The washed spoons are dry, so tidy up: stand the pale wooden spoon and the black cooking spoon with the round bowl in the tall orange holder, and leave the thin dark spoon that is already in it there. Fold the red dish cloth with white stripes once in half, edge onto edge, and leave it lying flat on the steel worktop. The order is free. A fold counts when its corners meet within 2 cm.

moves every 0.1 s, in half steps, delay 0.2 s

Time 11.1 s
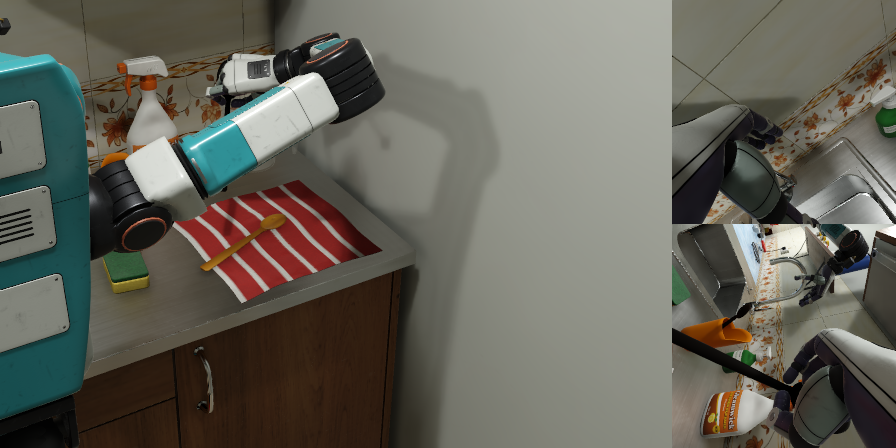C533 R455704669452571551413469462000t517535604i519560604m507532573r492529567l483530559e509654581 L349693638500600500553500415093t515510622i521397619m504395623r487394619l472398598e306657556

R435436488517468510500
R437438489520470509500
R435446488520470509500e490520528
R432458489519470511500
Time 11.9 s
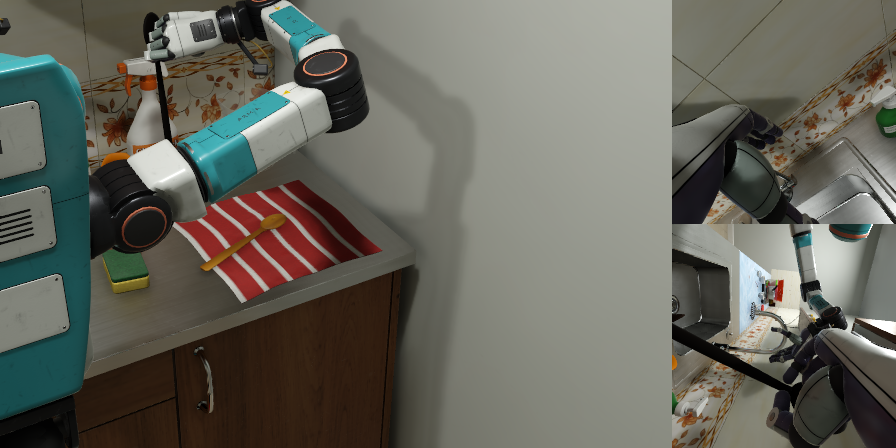C533 R424685664422549539445477420000t517535604i519560604m507532573r492529567l483530559e504664594 L348693638500600500553500415093t515510622i521397619m504395623r487394619l472398598e306657556

R422510489519470511500
R429512492519472511500
R456506496513484506500
R485500495
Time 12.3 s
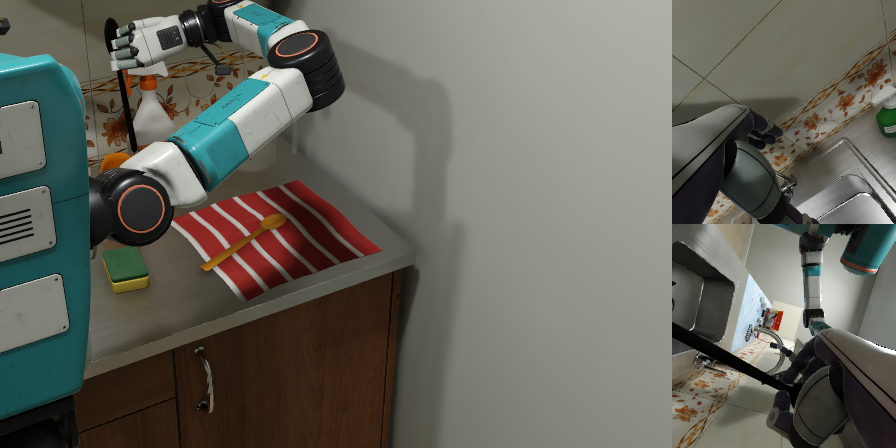C533 R407687662411538527466486407000t517535604i519560604m507532573r492529567l483530559e493659604 L348693638500600500553500415093t515510622i521397619m504395623r487394619l472398598e306657556

hold
R503500497 L501498498
R501500498 L501498498
hold
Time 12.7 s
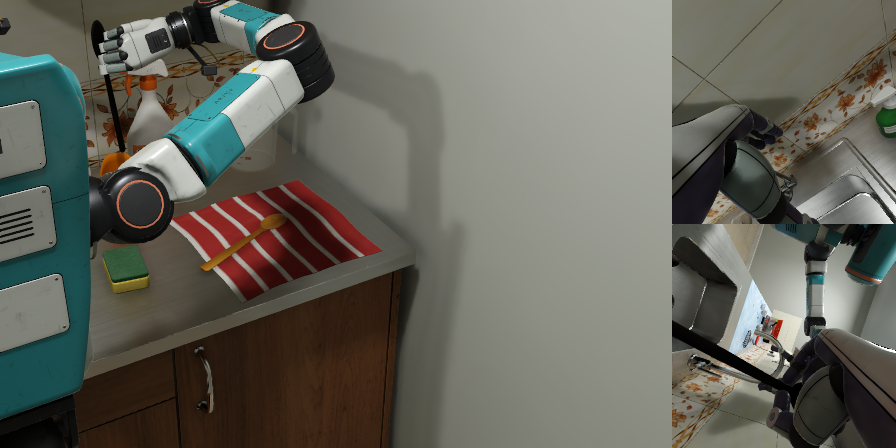C533 R405687661411537526468488406000t517535604i519560604m507532573r492529567l483530559e492658604 L348693639500600500553500415093t515510622i521397619m504395623r487394619l472398598e306657556

R501498498502496505500 L501498498
R502500501504488515500
R501512503505486518500 L499500502
R498532499503492512500
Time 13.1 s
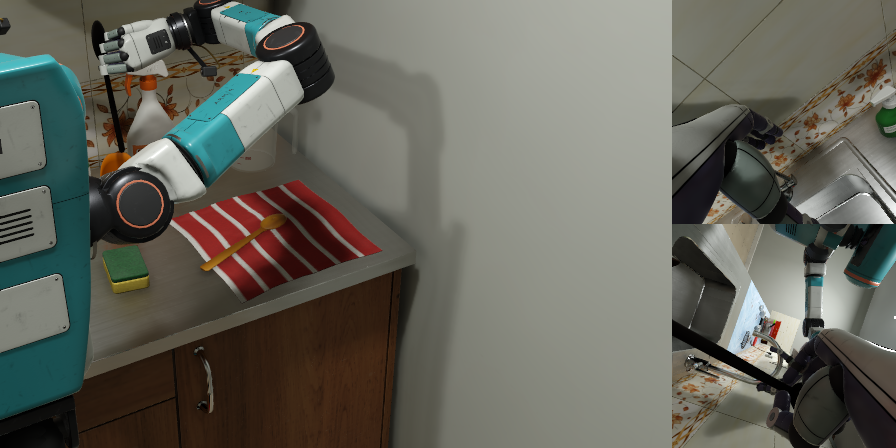C533 R405687661408532522473488405000t517535604i519560604m507532573r492529567l483530559e491659606 L348693638500600500553500415093t515510622i521397619m504395623r487394619l472398598e306657556

R499546493
R500552491
R501554494
R498556495
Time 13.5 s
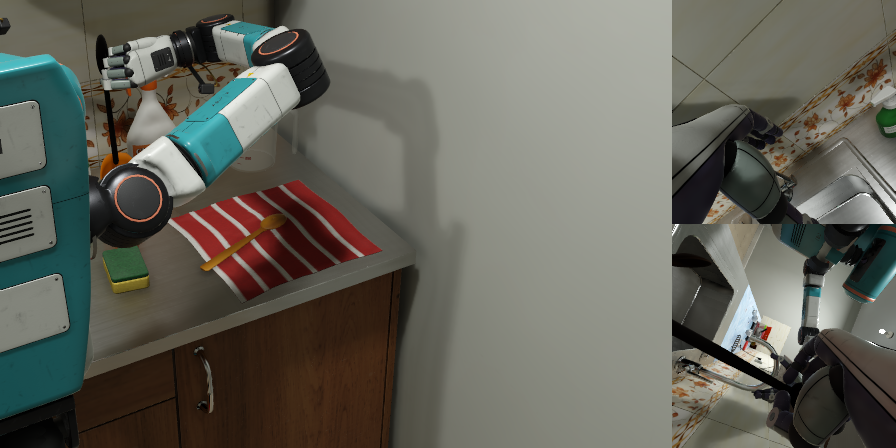C533 R405697660406526519477488403000t517535604i519560604m507532573r492529567l483530559e490663608 L348693639500600500553500415093t515510622i521397619m504395623r487394619l472398598e306657556

R496556494
R495552496
R495550496
R495550496
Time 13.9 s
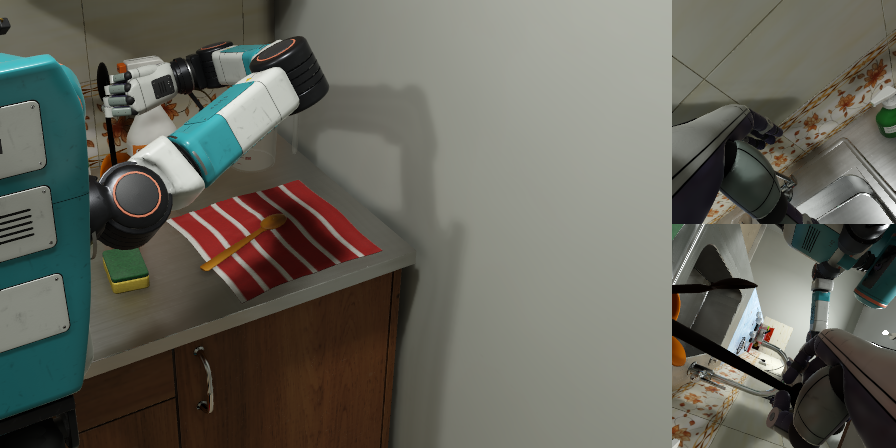C533 R404708659406527519477488403000t517535604i519560604m507532573r492529567l483530559e488666610 L348693639500600500553500415093t515510622i521397619m504395623r487394619l472398598e306657556

R498550495
R500550496
R500546496
R500540496
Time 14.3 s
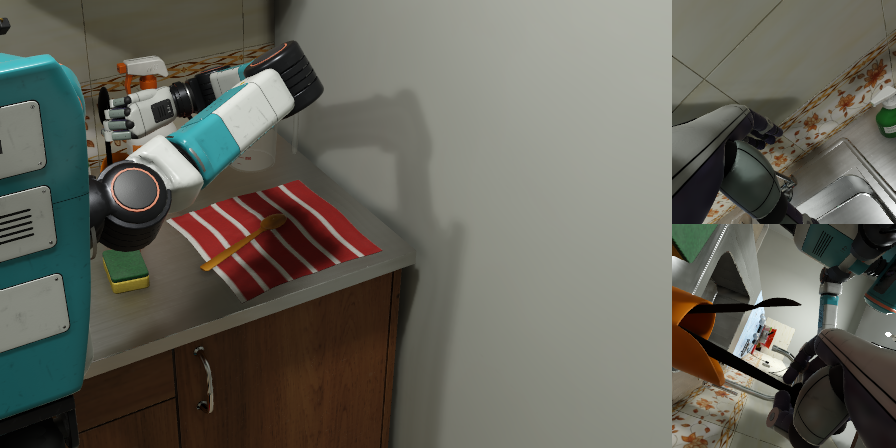C533 R403719658406526519477488403000t517535604i519560604m507532573r492529567l483530559e486670612 L348693639500600500553500415093t515510622i521397619m504395623r487394619l472398598e306657556

R501532494
R502524495
R501514498
R498506499
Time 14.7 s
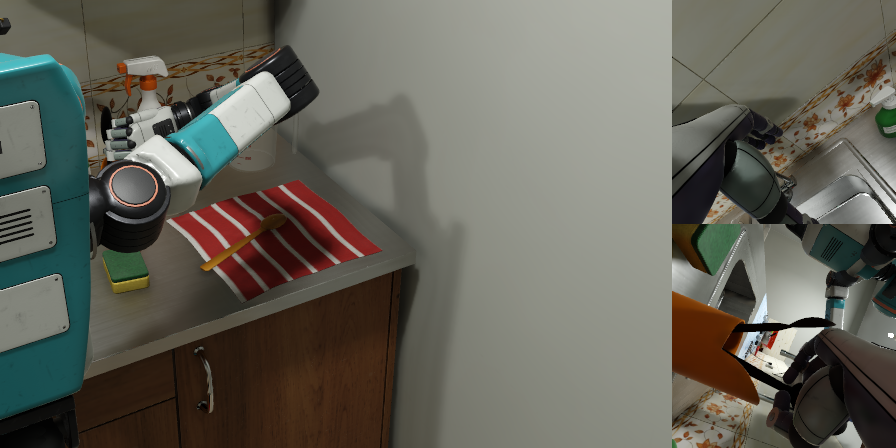C533 R404727657406527520477488404000t517535604i519560604m507532573r492529567l483530559e485672613 L349693639500600500553500415093t515510622i521397619m504395623r487394619l472398598e306657556

R498500499
hold
hold
R500498500
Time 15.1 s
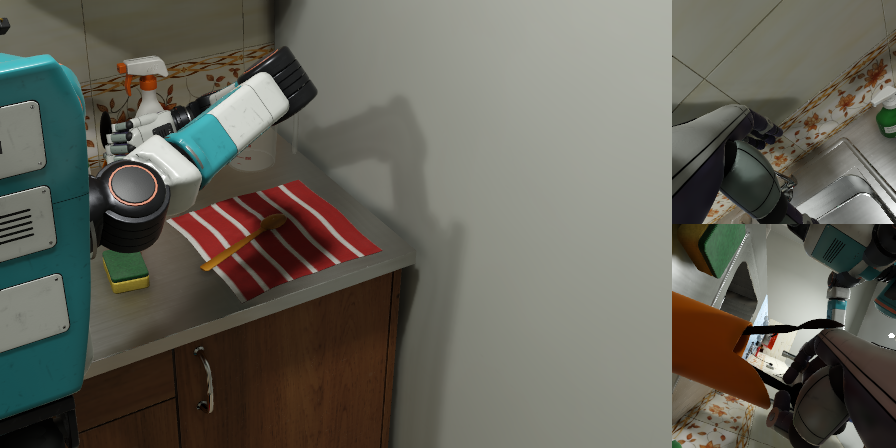C533 R403728657406527519477488403000t517535604i519560604m507532573r492529567l483530559e484672614 L348693639500600500553500415093t515510622i521397619m504395623r487394619l472398598e306657556

hold
R503496499
hold
R501498498
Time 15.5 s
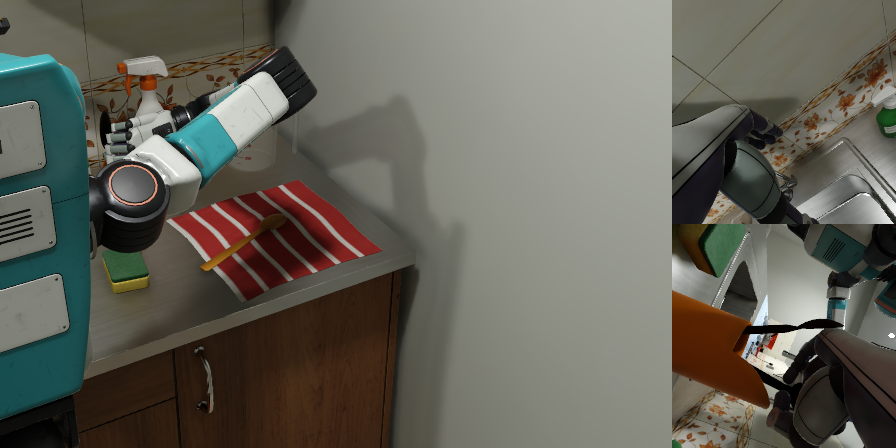C533 R403728658406527519477488403000t517535604i519560604m507532573r492529567l483530559e484672614 L348693639500600500553500415093t515510622i521397619m504395623r487394619l472398598e306657556

hold
hold
Rt501503498i501497498
Rt500501500i500499500r500500499l501500500
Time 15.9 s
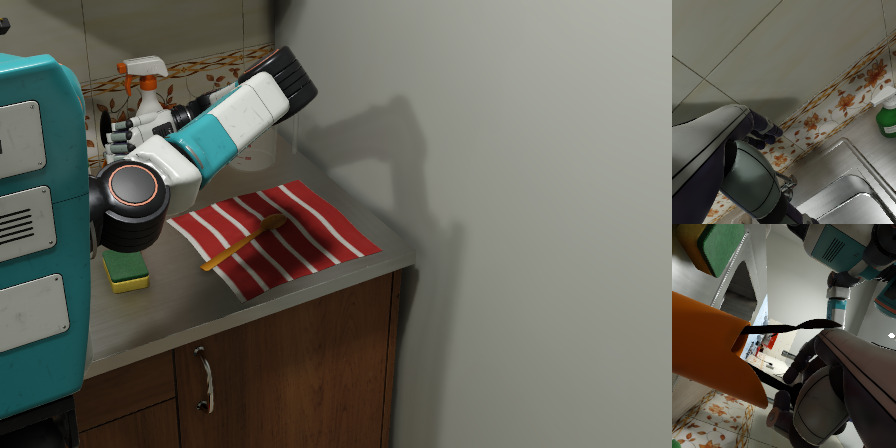C533 R403728657406527519477488403000t517535604i519560604m507532573r492529567l483530559e484672614 L348693639500600500553500415093t515510622i521397619m504395623r487394619l472398598e306657556

Rt500499500i500501500r500500501l500500501
Rr499500500l500500501
Rt500499500i500501500r500500499l500500501
Rt500499500i500501500r500500499l501500500
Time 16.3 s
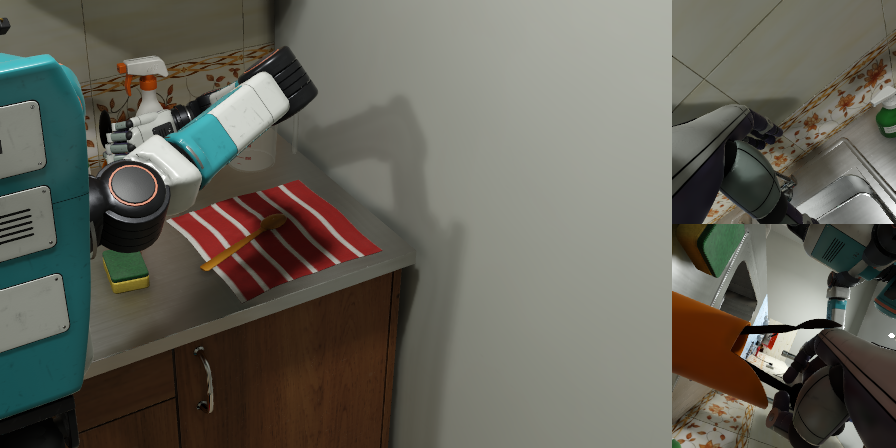C533 R403728657406527519477488403000t518534604i518562605m507532573r492529567l483530559e484672614 L348693639500600500553500415093t515510622i521397619m504395623r487394619l472398598e306657556

Rt500496501i499503500
Rt500493500i499506501m500501504r500500503l500500502
Rt500491501i499509501m500502508l500499505
Rm500501506l500501508
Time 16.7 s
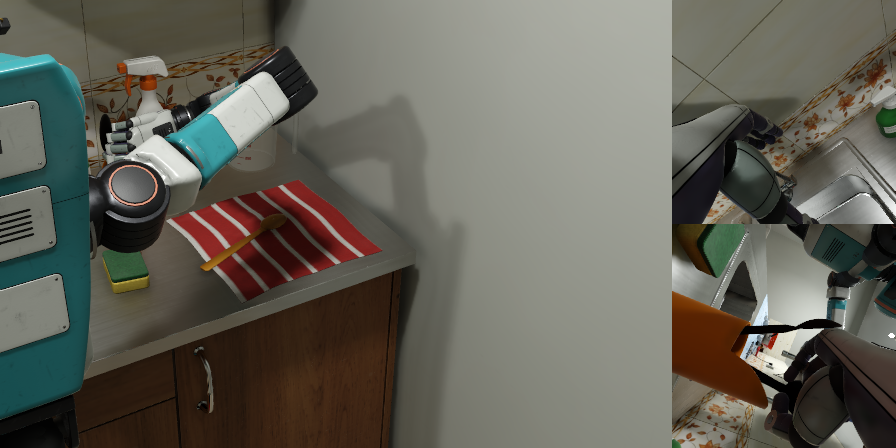C533 R403728658406527519477488404003t518530605i518565605m507533573r492529568l483530559e484672614 L348693639500600500553500415093t515510622i521397619m504395623r487394619l472398598e306657556

Rt499497499m499503508r500501503l500501506
Rm499502507r500501503
R502498501r499501503 L500500500
R513492506m500501503r499501503l500501502 L500500500
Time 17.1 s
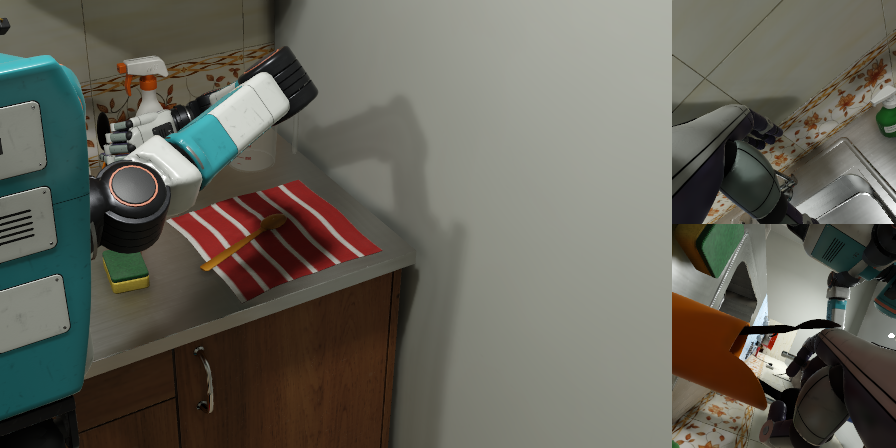C533 R403727657406527519477488403014t517524604i517572606m506535583r492530573l482531566e484672614 L348693638500600500553500415093t515510622i521397619m504395623r487394619l472398598e306657556

R524486511r499501503l500501502
R531480514r500501503l500501502
R537476515l500501502
R545472516l500501502
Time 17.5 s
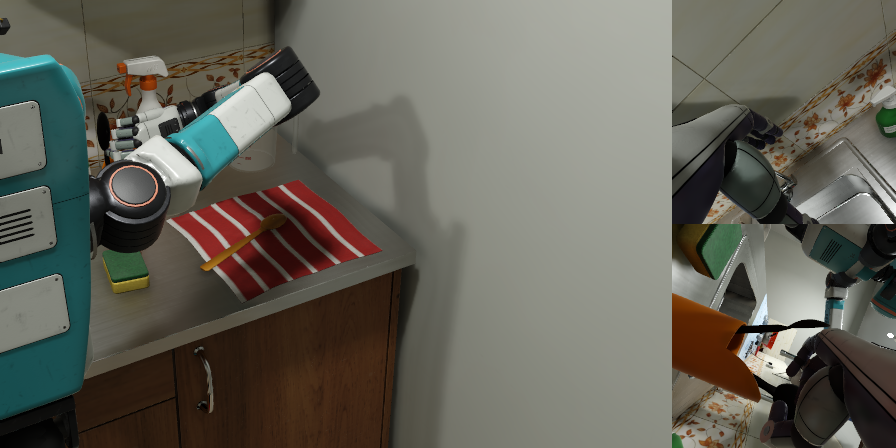C533 R409724660406527520477488404015t517524604i517572606m506536586r491531577l482532568e486672613 L348693638500600500553500415093t515510622i521397619m504395623r487394619l472398598e306657556

R552472517498500499500i500499499l500501502
R553486513492506494500
R554504507484510491500t501501500i500498500 L500498500
R554520502477514487500t500502500i500498500r500500499l501500500
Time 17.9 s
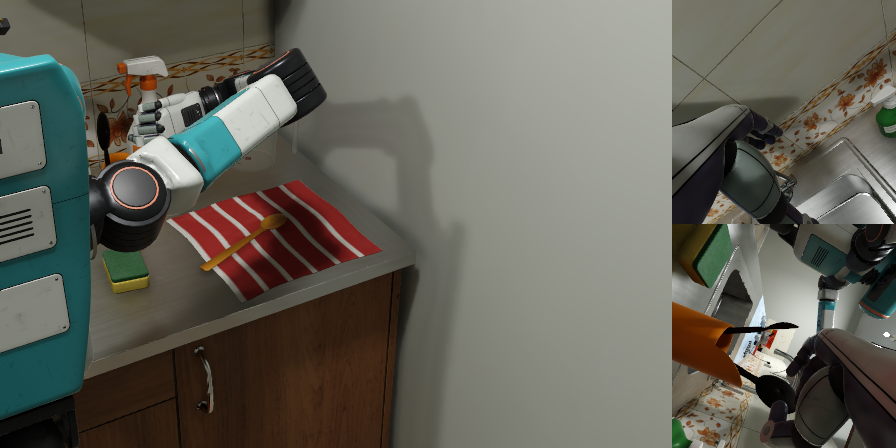C533 R419720663407529520475486404014t517524604i517571605m506536586r491531578l482533570e489672610 L348693638500600500553500415093t515510622i521397619m504395623r487394619l472398598e306657556

R553534500474518484500t500503499i500497499m500499496r500499496l501499497
R552540497472518483500t500502500i500498500m500500501r499500500l500500501
R552540497472518483500i500498500m500500501r500499500l500500501
R547536497472518483500t500500501i500500501r500500502
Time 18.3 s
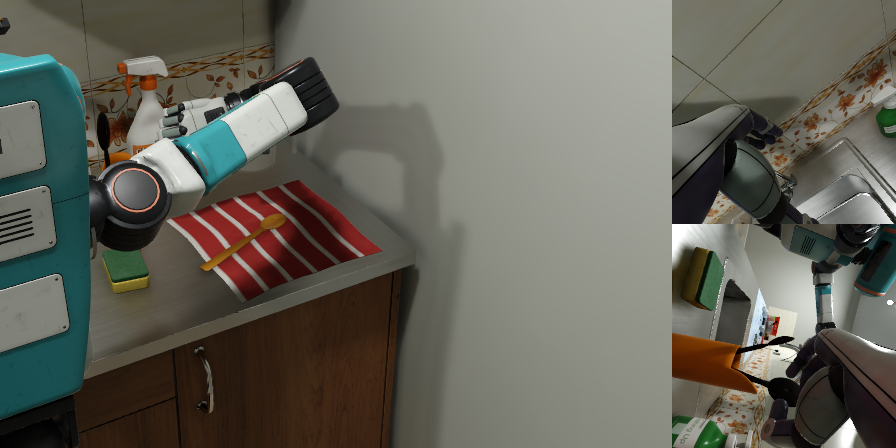C533 R431727664413543525461472412010t517526603i517569605m506535584r491531576l482532568e494674607 L348693638500600500553500415093t515510622i521397619m504395623r487394619l472398598e306657556

R541530497472518483500i500499500
R537526495471520481500t501503499i501496498m500500498r500500497l501500499
R535522496471520481500t500501500i500499500m500501501r500501500l500500501
R532522497472520483500
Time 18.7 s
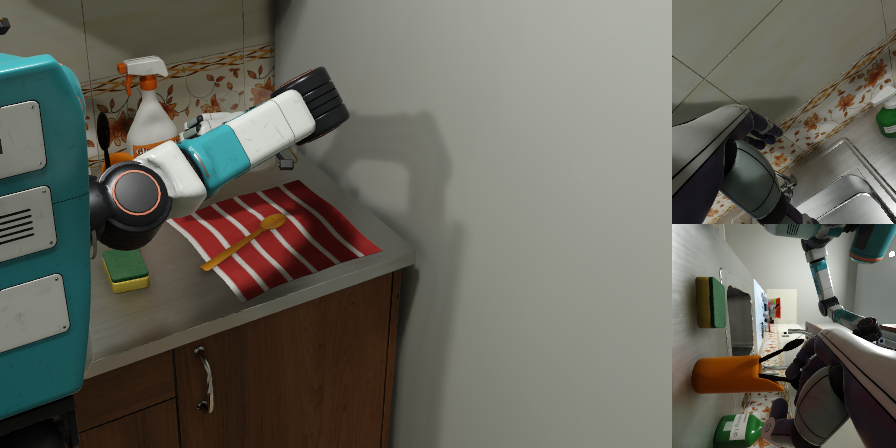C533 R441735663424560525445461426009t517527604i518568605m506536586r491531578l482532570e498676603 L348693638500600500553500415093t515510622i521397619m504395623r487394619l472398598e306657556

R530520496472520483500r500500501
R527518494472520483500
R523514497474520484500
R519512497474520484500
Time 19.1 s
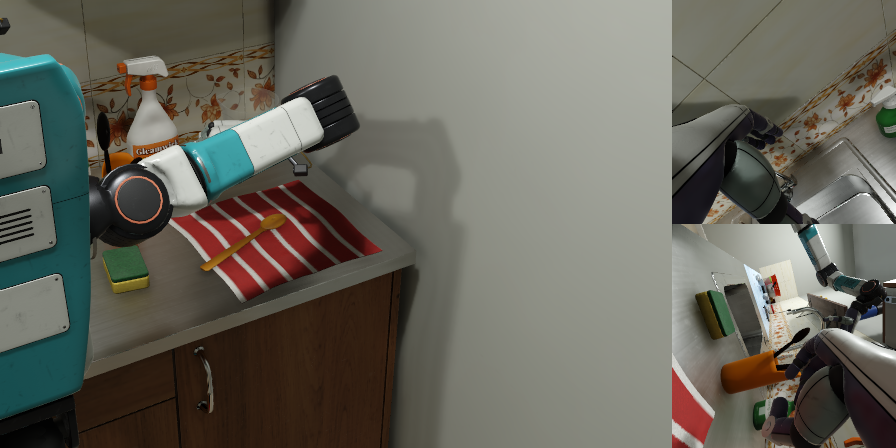C533 R448740662436574522429455445009t517528604i518568605m506536587r491531578l481532571e502677599 L348693638500600500553500415093t515510622i521397619m504395623r487394619l472398598e306657556

R517510497473520481500
R517508497475520482500
R517508497477522483500
R515508496477524483500
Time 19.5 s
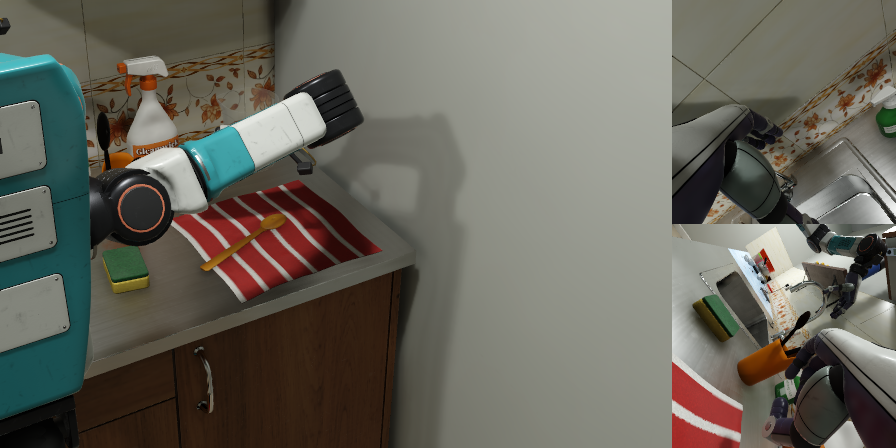C533 R452743661450585515417457466009t517528604i518568605m506536587r491531578l481532571e502672598 L348693638500600500553500415093t515510622i521397619m504395623r487394619l472398598e306657556

R514506498478524481500
R512508497478524481500e480454506
R514508498480526482500
R514510498482528481500
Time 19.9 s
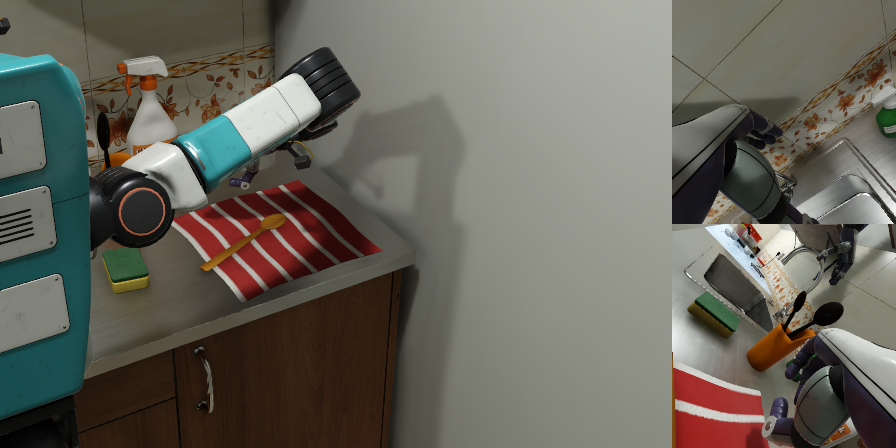C533 R456745661464593508407465489009t517528604i518568605m506536587r491531578l481532571e499663599 L348693638500600500553500415093t515510622i521397619m504395623r487394619l472398598e306657556

R516510498484528482500
R519512497486528483500
R521514498489530482500
R523516497490532482500
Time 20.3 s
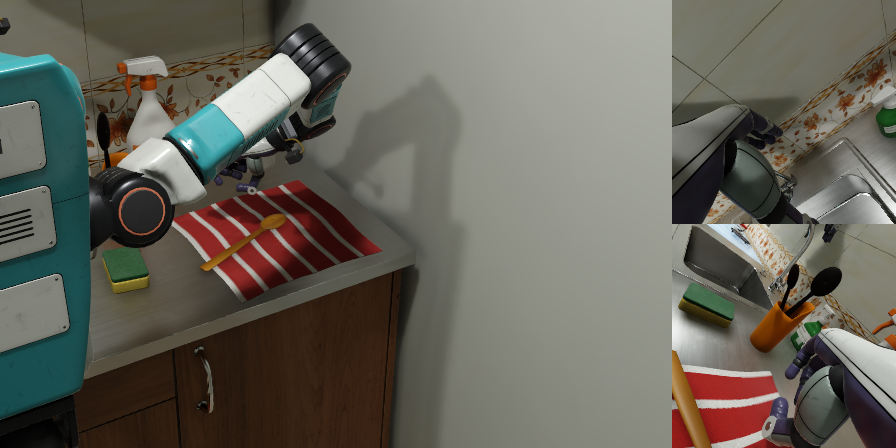C533 R461749660480598501403480516009t517528604i518568605m506536587r491531578l481532571e496655599 L348693638500600500553500415093t515510622i521397619m504395623r487394619l472398598e306657556

R526520496492532483500
R530524496496534485500
R535526496498534484500
R537528495498534484500
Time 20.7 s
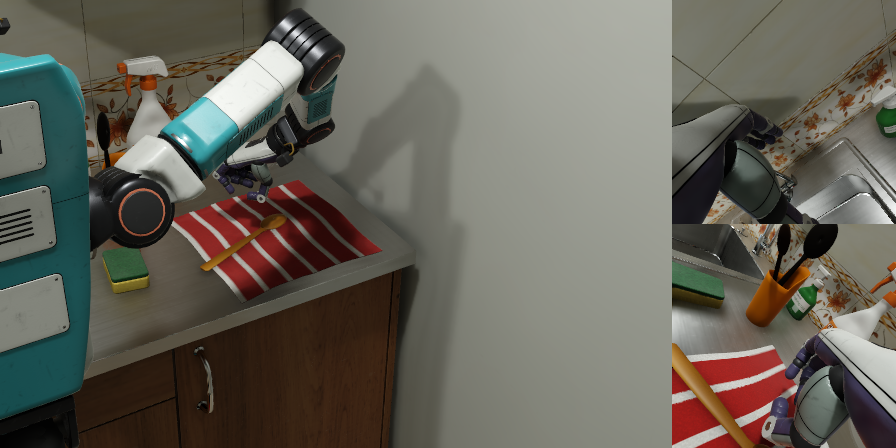C533 R468754660492600500409493542009t517528604i518568605m506536587r491531578l481532571e494650598 L348693638500600500553500415093t515510622i521397619m504395623r487394619l472398598e306657556

R535526496499532487500
R521516496501520492500
hold
hold
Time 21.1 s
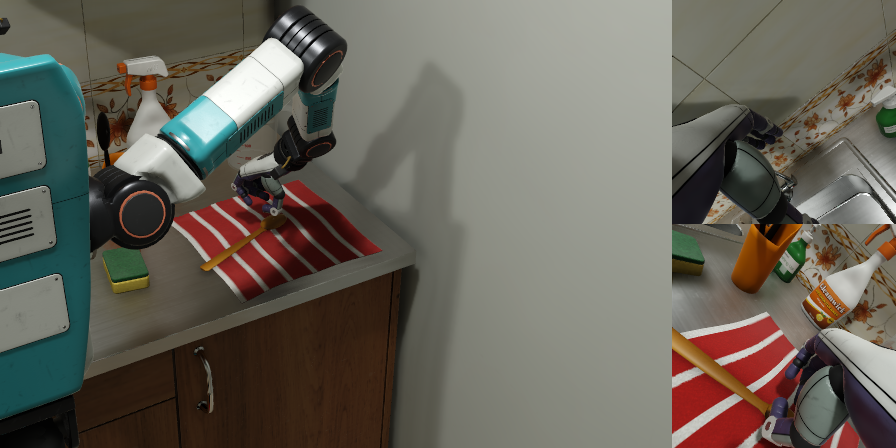C533 R474758659500600500418500558009t517528604i518568605m506536587r491531578l481532571e495649596 L348693638500600500553500415093t515510622i521397619m504395623r487394619l472398598e306657556

hold
R498518499
R499536497
R501542498
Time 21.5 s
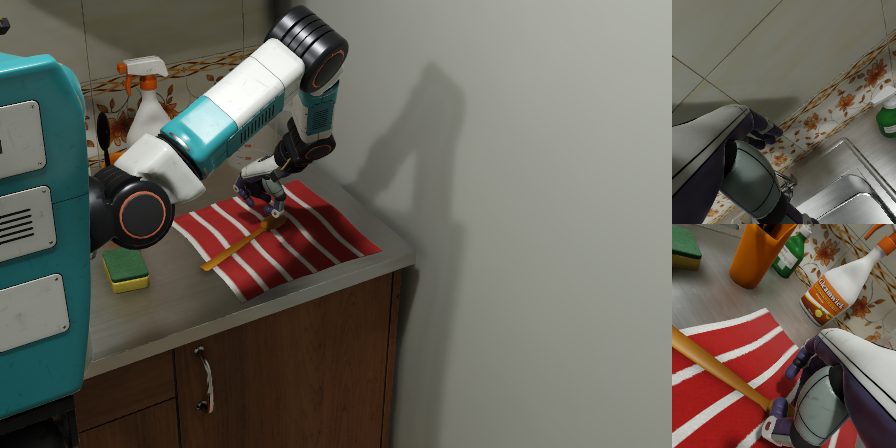C533 R473760659500600500418500558009t517528604i518568605m506536587r491531578l481532571e496650596 L348693638500600500553500415093t515510622i521397619m504395623r487394619l472398598e306657556

R501536498500502500500
R499528497
R498520499
R500516500
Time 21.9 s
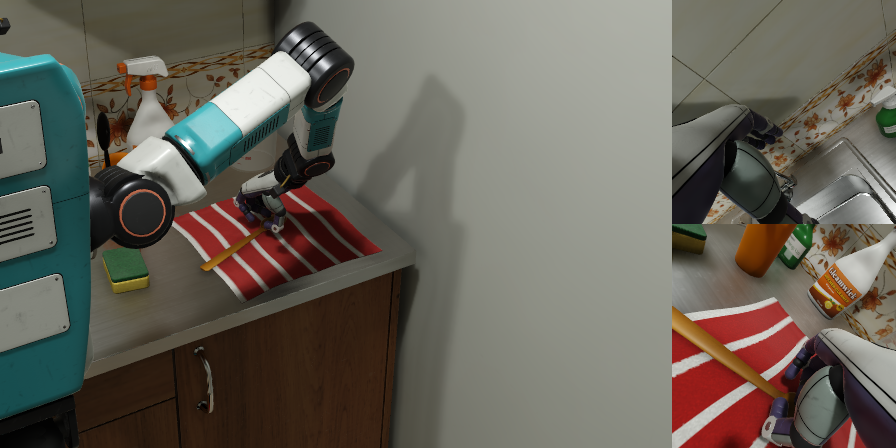C533 R473768658500600500419500558009t517528604i518568605m506536587r491531578l481532571e498657598 L348693638500600500553500415093t515510622i521397619m504395623r487394619l472398598e306657556

R501514498
R501508498
R500502500
hold
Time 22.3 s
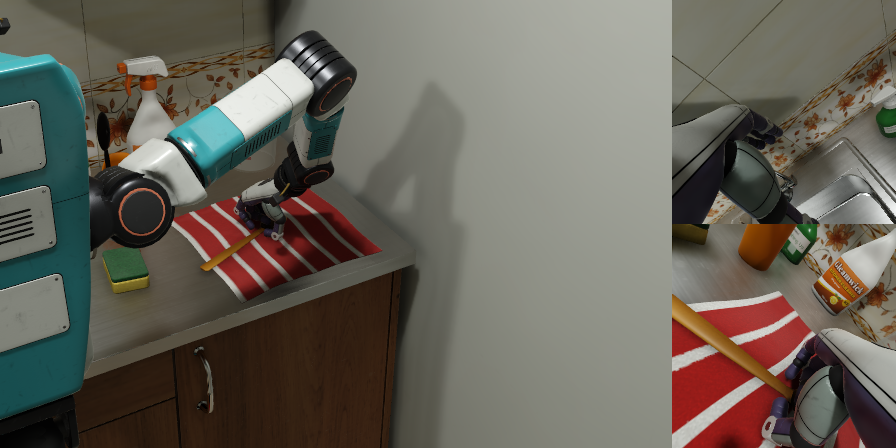C533 R474771658500600500419500558009t517528604i518568605m506536587r491531578l481532571e499659598 L348693638500600500553500415093t515510622i521397619m504395623r487394619l472398598e306657556

hold
Ri500501500
hold
Ri500499500
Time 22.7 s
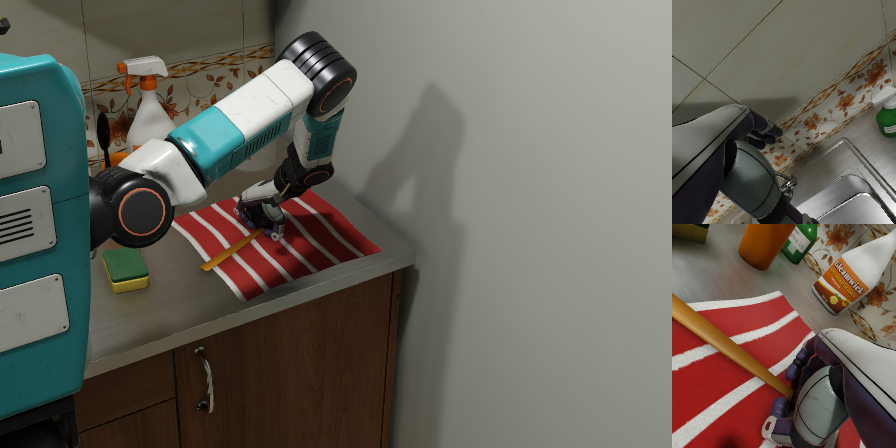C533 R474771658500600500419500558009t517528604i518567605m506536587r491531578l481532571e499660598 L348693638500600500553500415093t515510622i521397619m504395623r487394619l472398598e306657556

R500496500t501503499i501497499m500499498r500499498l501500499
Rt501505499i501495499m500498496r500499496l502499496
Rt501504499m500498496r500499496
Rt500503499i500497499m500498496r500499496l502499496
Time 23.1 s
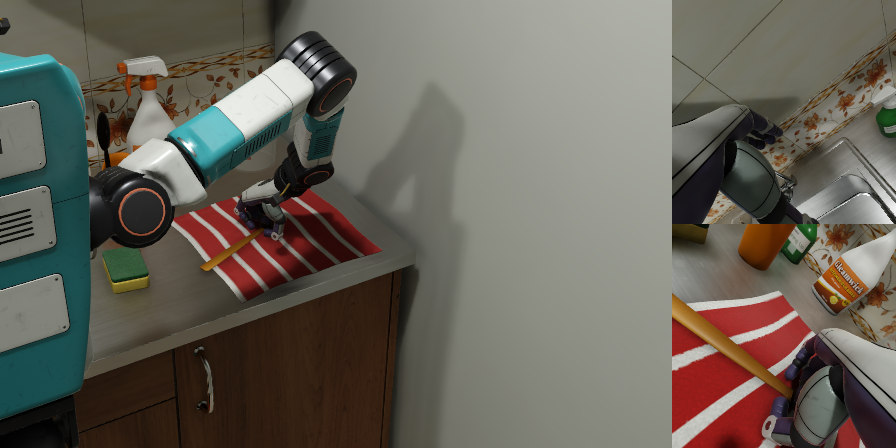C533 R474771659500600500419500558005t518530603i519565604m506536585r491531577l482532569e499659598 L348693638500600500553500415093t515510622i521397619m504395623r487394619l472398598e306657556

Rt500500501i500500501m500502503r500501502l500501504
Rt500498500m500502504l499502504
Rt500500499i500497499m500501501r500501500l500501502
Rt500503499i500495498m500498496r500499496l501500497
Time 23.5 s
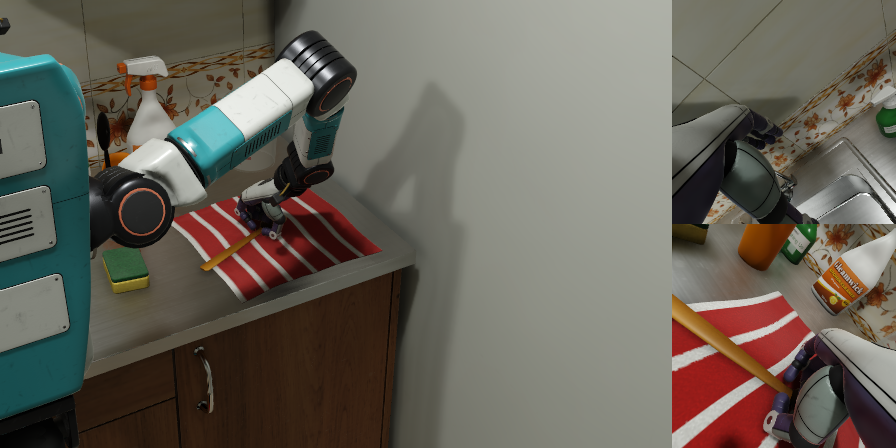C533 R474771659500600500419500558003t518531603i519563605m506536586r492531578l482532569e499659598 L348693638500600500553500415093t515510622i521397619m504395623r487394619l472398598e306657556

hold
R501500498t500504499m500498496r500499496l501499496
Ri500497499m500499496r500499496l501499496
Ri501496499m500499496r500499496
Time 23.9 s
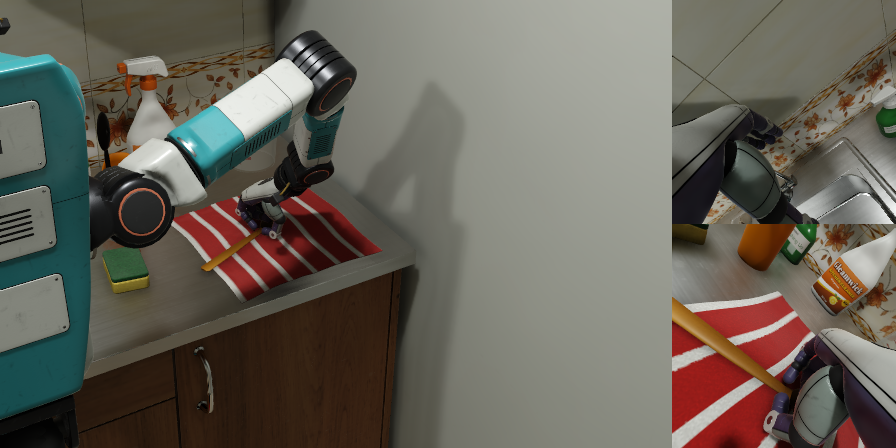C533 R474771659500600500419500558000t518532604i519560603m507534581r492530574l483531566e499659598 L348693638500600500553500415093t515510622i521397619m504395623r487394619l472398598e306657556

Rm500499496r500499496l501500497
R501498498m500499496r500499496l501500497
R501492498
R500482500m500500497r500500496
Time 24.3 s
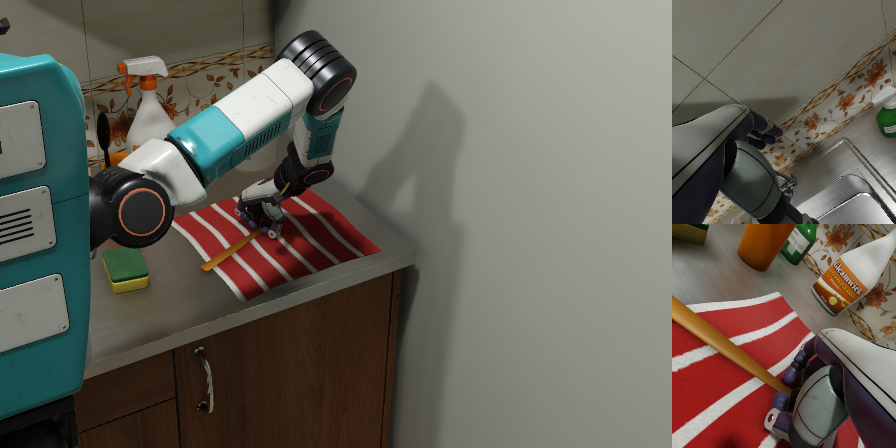C533 R474770658500600500419500558000t518534604i519561604m507533576r492529569l483531561e499659598 L348693638500600500553500415093t515510622i521397619m504395623r487394619l472398598e306657556

R500476500
R500468500
R500460500
R498452499
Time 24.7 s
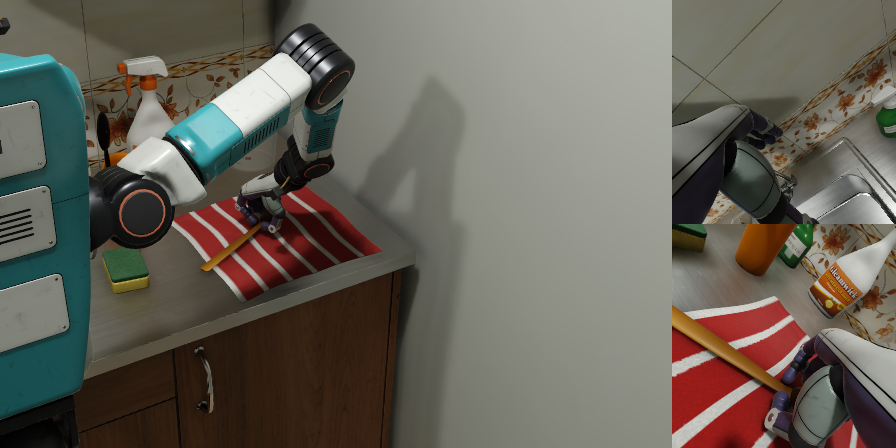C533 R474766659500600500419500558000t518534604i519561605m507533573r492529567l483530559e497655597 L348693638500600500553500415093t515510622i521397619m504395623r487394619l472398598e306657556

R499448497
R500446500
R500446500
R500446500
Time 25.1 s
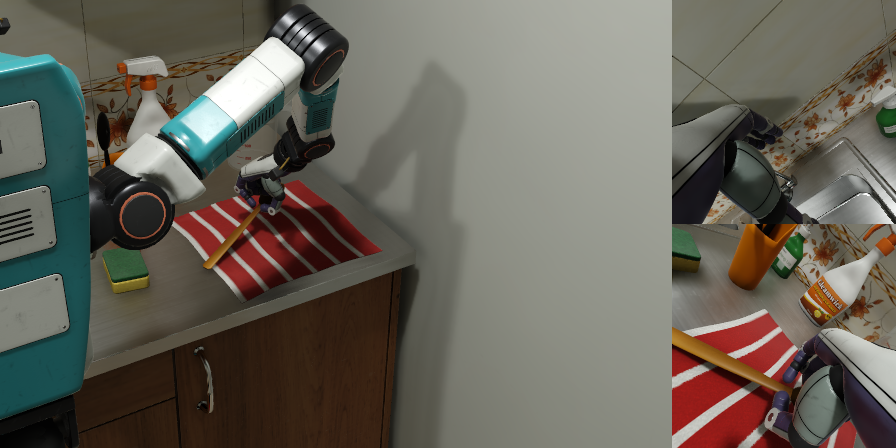C533 R473755658500600500419500558000t518534604i519561605m507533573r492529567l483530559e494646595 L348693638500600500553500415093t515510622i521397619m504395623r487394619l472398598e306657556

R501446498
R501458498t500501499i501494497m500500499r499500497
R500478500
hold
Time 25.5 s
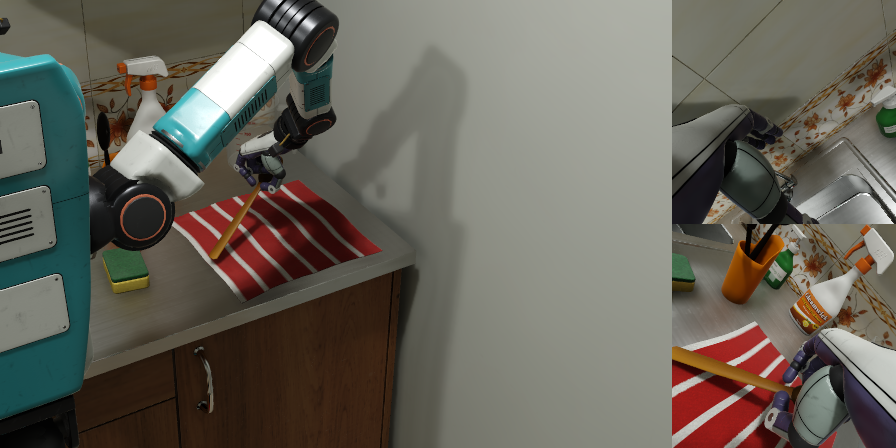C533 R473744658500600500419500558000t518534604i519561605m507533573r492529567l483530559e491638592 L348693638500600500553500415093t515510622i521397619m504395623r487394619l472398598e306657556

hold
hold
hold
R479482508507486503500
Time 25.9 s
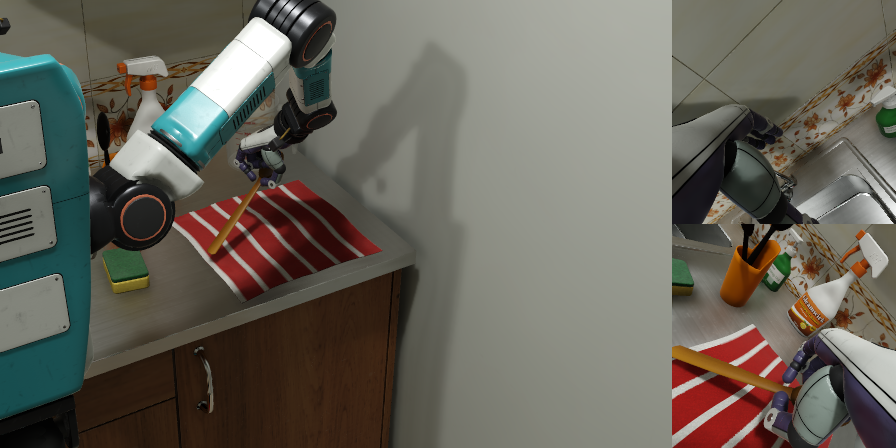C533 R474743659500600500419500558000t519534604i519561605m507533572r492529566l483530559e491637592 L348693638500600500553500415093t515510622i521397619m504395623r487394619l472398598e306657556

R460464517515472507500
R452456520516466507500
R452458520516466509500
R451458522517468510500
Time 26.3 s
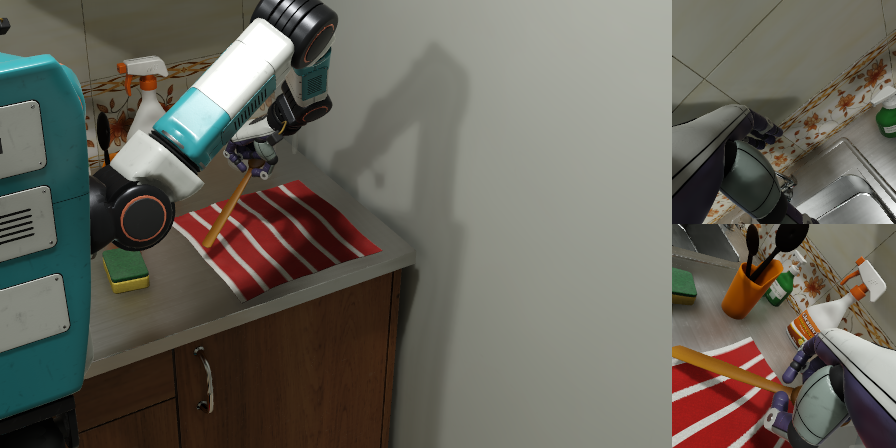C533 R466737662496600508410492543000t519534604i519561605m507533572r492529566l483530559e491637591 L348693638500600500553500415093t515510622i521397619m504395623r487394619l472398598e306657556

R453458523517468510500e499506506
R453456523516468509500e495506511
R453458521516468507500
R458458516518468508500
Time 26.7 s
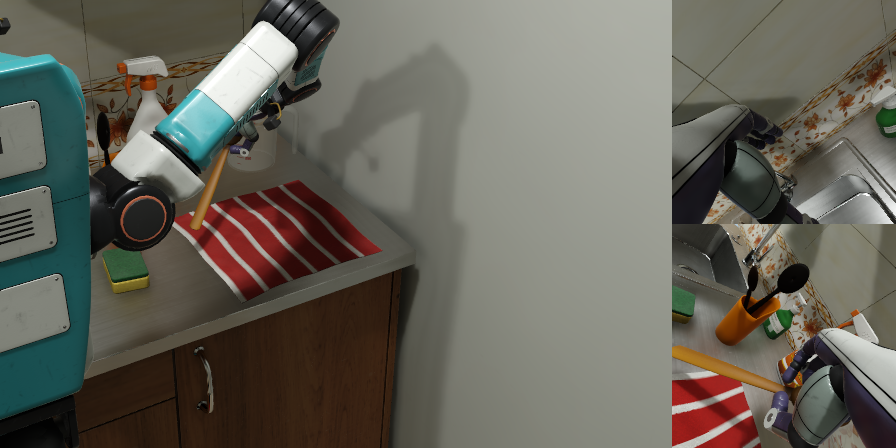C533 R455728667485597518403482519000t519534604i519561605m507533572r492529566l483530559e491639593 L348693638500600500553500415093t515510622i521397619m504395623r487394619l472398598e306657556

R462456507517468510500
R468452499516468509500
R475450493516468509500
R476452489517468510500
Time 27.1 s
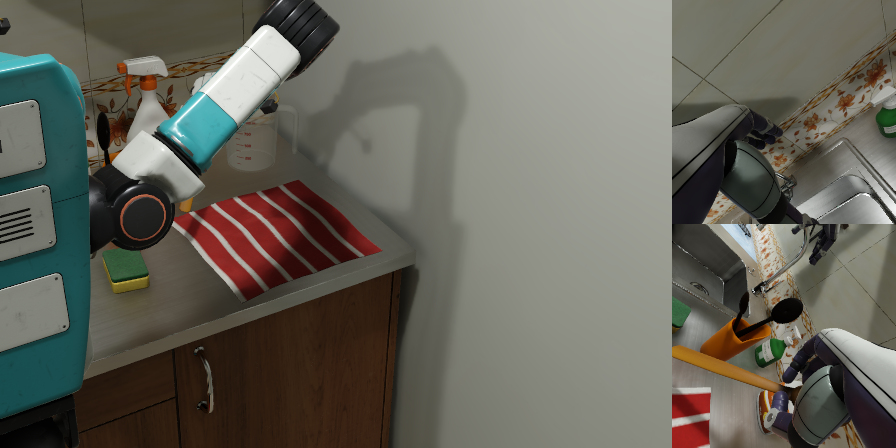C533 R446717669473593526404475489000t519534604i519561605m507533572r492529566l483530559e492641593 L349693638500600500553500415093t515510622i521397619m504395623r487394619l472398598e306657556

R474452488518466508500
R474450488516466507500
R477452487516468509500
R477452487516468509500
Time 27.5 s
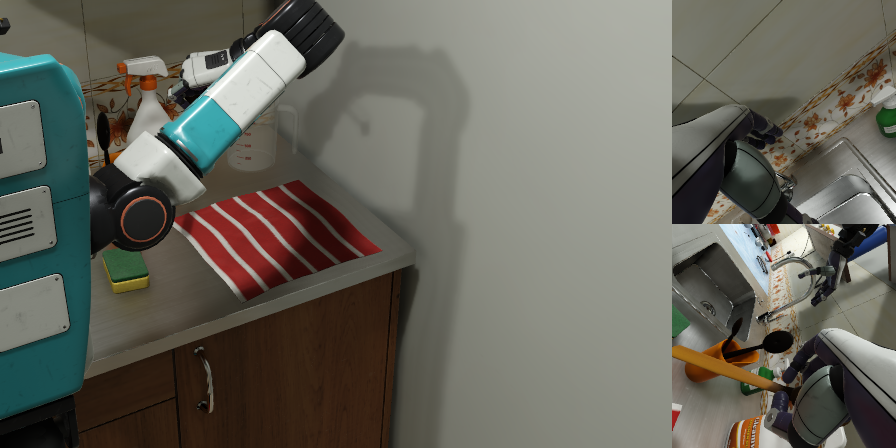C533 R441707667461587529411472465000t519534604i519561605m507533572r492529566l483530559e494642593 L348693638500600500553500415093t515510622i521397619m504395623r487394619l472398598e306657556

R477452487516468509500
R479452488516468507500e492500507 L503500499
R479452488516466509500e489498510
R479450488516466509500
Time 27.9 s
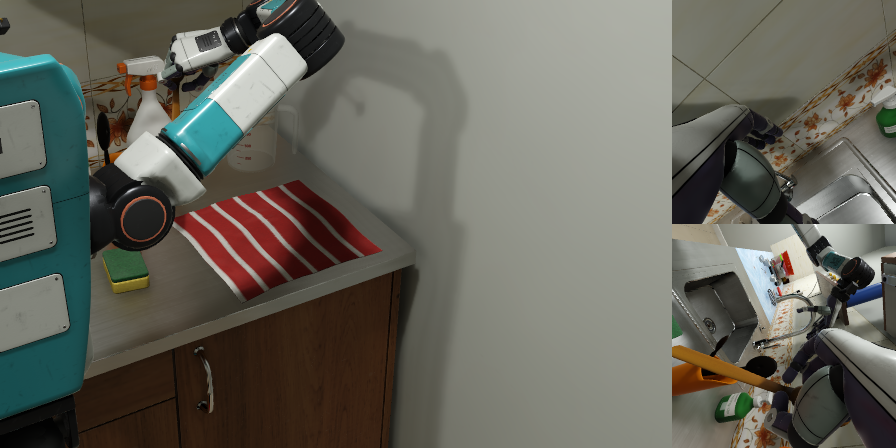C533 R435697665449581529424473441000t519534604i519561605m507533572r492529566l483530559e493643594 L348693638500600500553500415093t515510622i521397619m504395623r487394619l472398598e306657556

R476452489516468509500
R472458490518468508500
R467464492518468508500 L498498499
R457478494516468509500
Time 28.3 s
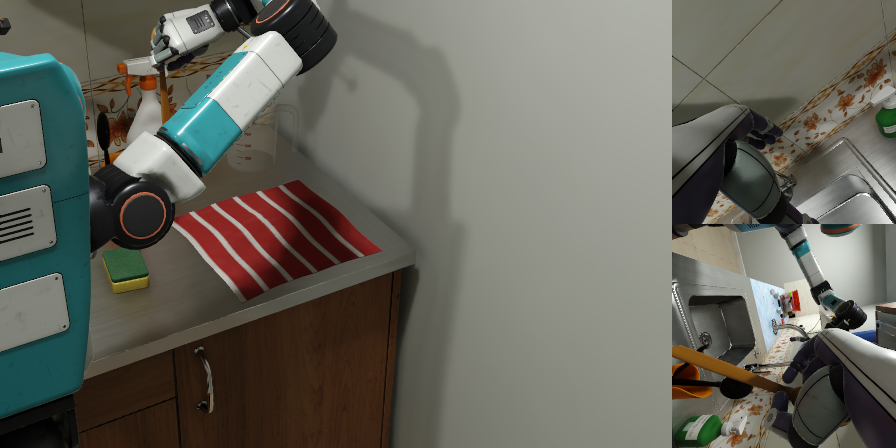C533 R428686662436573524446479419000t519534604i519561605m507533572r492529566l483530559e490642597 L349693638500600500553500415093t515510622i521397619m504395623r487394619l472398598e306657556

R445494495516468509500
R437506498516468509500
R433508498518468508500
R431510497518468508500
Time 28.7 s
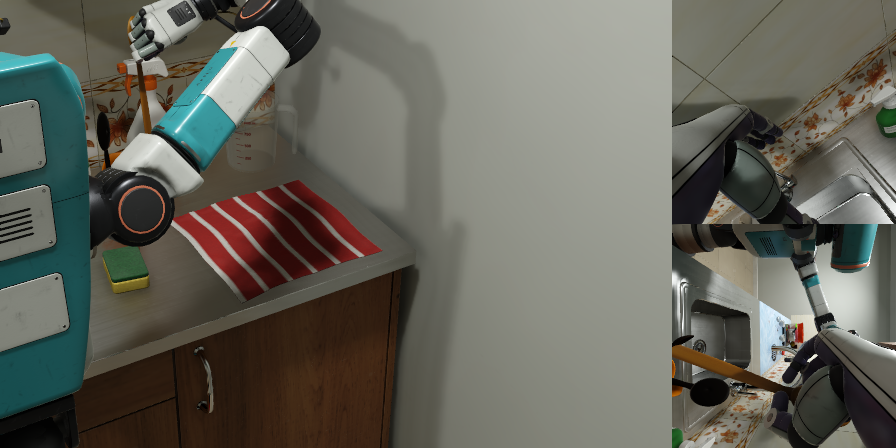C533 R418684661427567516466485407000t519534604i519561605m507533572r492529566l483530559e482643603 L348693638500600500553500415093t515510622i521397619m504395623r487394619l472398598e306657556

R435510497516470509500
R461506498508482506500
R487502499504494502500
hold
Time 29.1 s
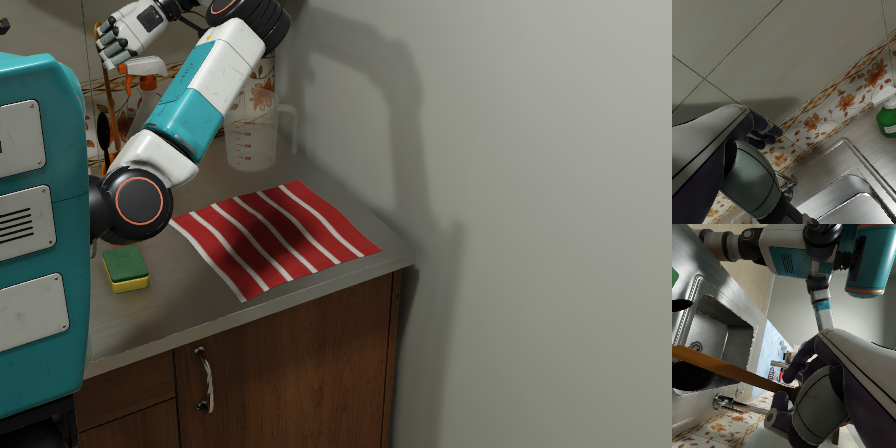C533 R405686661421561507486494401000t519534604i519561605m507533572r492529566l483530559e473643610 L348693639500600500553500415093t515510622i521397619m504395623r487394619l472398598e306657556

hold
R503514497502498495500 L500500500
R507532494502496490500
R506544492501498492500
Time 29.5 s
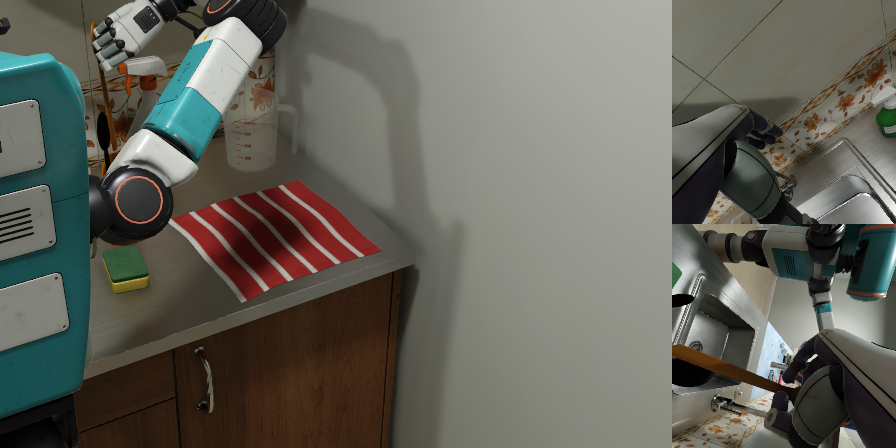C533 R405689660423563507488496401000t519534604i519561605m507533572r492529566l483530559e472643610 L348693639500600500553500415093t515510622i521397619m504395623r487394619l472398598e306657556

R504554495t498502499i500495496
R507560499500500500500
R508560497
R508556497
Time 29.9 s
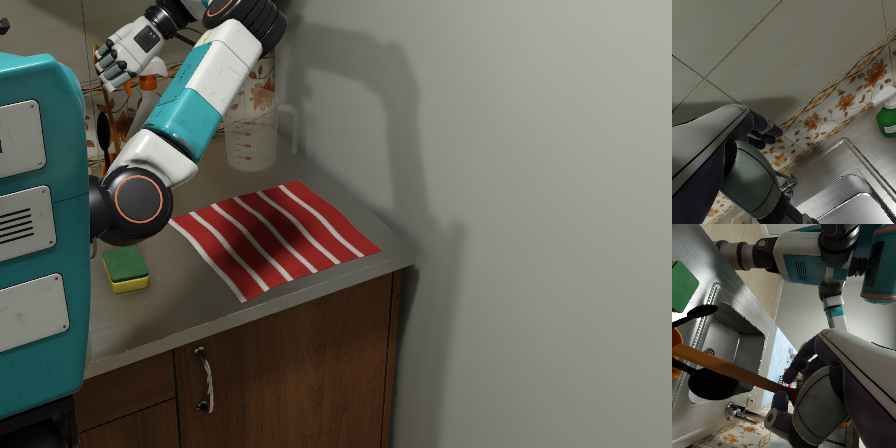C533 R406699659424565507489497401000t518533605i519560604m507533572r492529566l483530559e473646611 L348693639500600500553500415093t515510622i521397619m504395623r487394619l472398598e306657556

R506554501 L499498497
R505554502
R506554501
R506552496
